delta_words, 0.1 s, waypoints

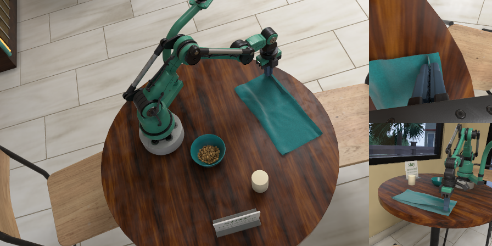R 98 1091 822, 0 100 1, 87 0 50, 2. Camera 1866, -15 85 51, 98 17 0

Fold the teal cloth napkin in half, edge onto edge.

R down 11 close 2
